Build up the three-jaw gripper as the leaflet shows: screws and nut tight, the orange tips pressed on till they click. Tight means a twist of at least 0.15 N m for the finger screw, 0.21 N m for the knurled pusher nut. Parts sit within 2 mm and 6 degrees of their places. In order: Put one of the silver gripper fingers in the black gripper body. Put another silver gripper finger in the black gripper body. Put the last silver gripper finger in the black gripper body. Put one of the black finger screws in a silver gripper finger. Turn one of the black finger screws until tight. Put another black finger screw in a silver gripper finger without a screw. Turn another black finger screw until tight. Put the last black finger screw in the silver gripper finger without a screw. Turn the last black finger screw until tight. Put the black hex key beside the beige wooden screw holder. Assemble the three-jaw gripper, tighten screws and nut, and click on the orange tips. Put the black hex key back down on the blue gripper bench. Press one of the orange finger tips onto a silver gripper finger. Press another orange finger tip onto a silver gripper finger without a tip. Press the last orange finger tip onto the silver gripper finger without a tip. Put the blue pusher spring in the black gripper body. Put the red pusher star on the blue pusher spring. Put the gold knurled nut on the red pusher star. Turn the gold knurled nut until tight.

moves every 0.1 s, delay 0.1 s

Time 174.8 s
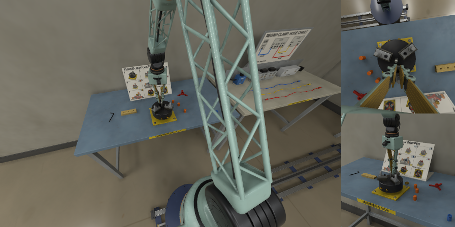C548 R479649423501600500400501507011e507474352

R497500502500536501514
R499500501501521500508
R500500501501502501500
R501500500500482501500
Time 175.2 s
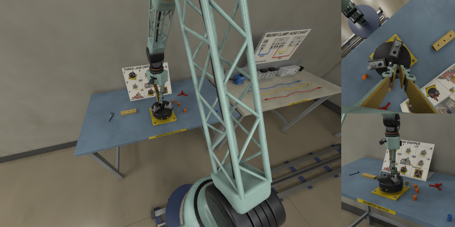C548 R478649423501600500415501553021e507475353

R503500499500467500500
R503500499500461500500
R503500499500460500500
R504500500500460500500
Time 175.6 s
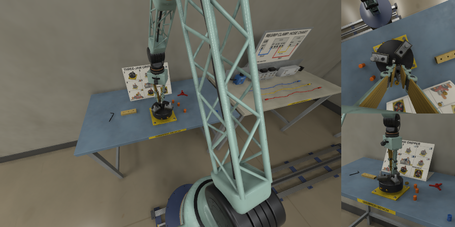C548 R479649423500600500400500506019e508474353

R503500500500461500500
R503500501500461500500
R503501501500460500500
R503500502500461500500
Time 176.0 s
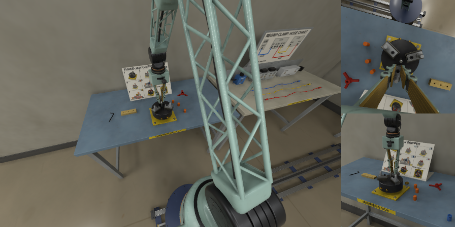C548 R480649423500600500415500447019e509474353

R502500503500461500500
R502500502500464499481
R501500501500479499500
R500500500500498500500
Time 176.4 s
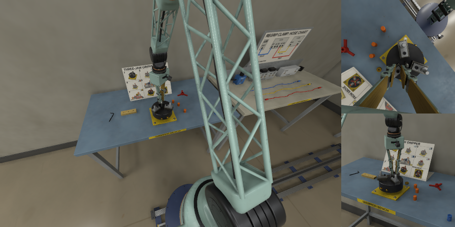C548 R481649424500600500452500412019e509474353

R499500499500519500500
R498500498500533500500
R498500498500539500500
R497500498500540500500
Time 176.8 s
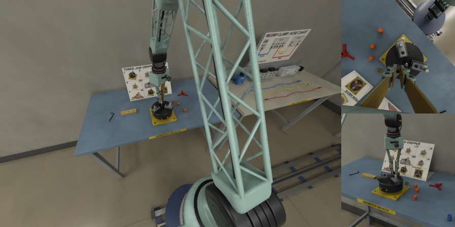C548 R481649423500600500429500430012e509474353

R497500499500539501500
R497500499500539501500
R497500500500539501500
R497500500500539500500
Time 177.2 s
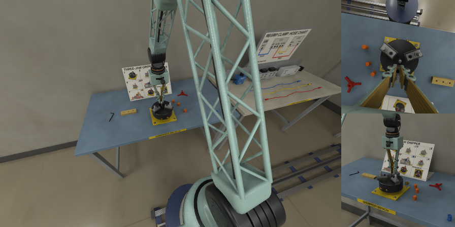C548 R479649423500600500403501477012e508474353

R497500501500539501500
R497500501500539501500
R497500502500536501515
R499500501501521501507
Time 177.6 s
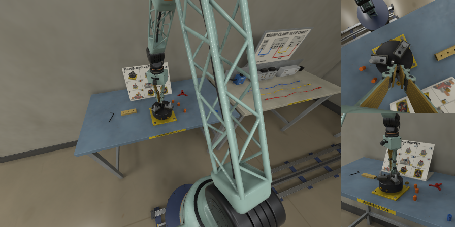C548 R478649423501600500407501537012e507475353

R500500500501502501500
R501500499500482500500
R502500499500467500500
R503500500500461500500
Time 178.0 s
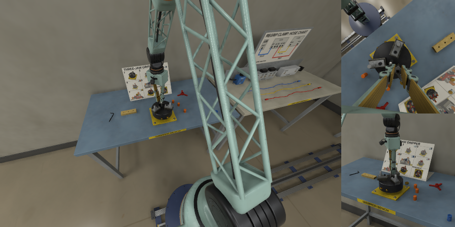C548 R478649423501600500410501543020e507475353

R504499500500460500500
R504500500500460500500
R504500500500460500500
R503500501500461500500
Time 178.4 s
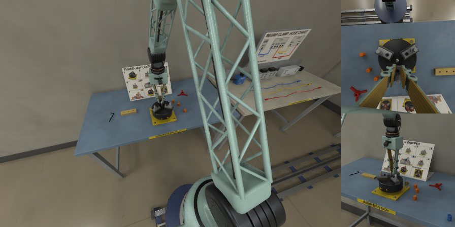C548 R479649423500600500401500483020e508474353

R502501501500461500500
R502500501500461500500
R502500502500461500500
R502500503500464500481
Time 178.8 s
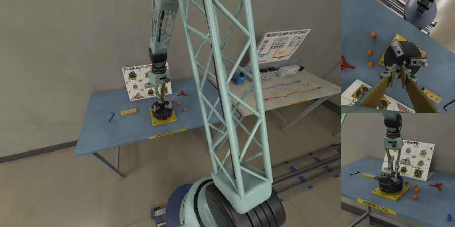C548 R480649423500600500429500429020e509474353

R502500502500479500500
R501500500500498500500
R499500498500518500500
R498500498500533499500
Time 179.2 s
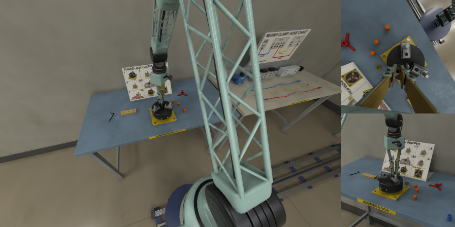C548 R481649424499600500452500412011e509474353

R497500498500540500500
R497500498500540500500
R497500499500540501500
R497500500500540501500
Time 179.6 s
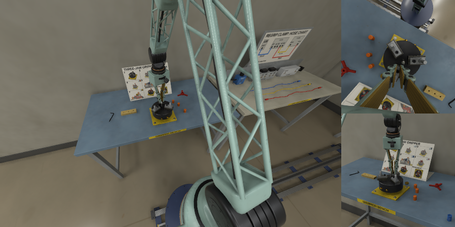C548 R480649423500600501415501448011e508474353

R497500500500539501500
R497500501500539501500
R497500501500539501500
R497500502500539501500
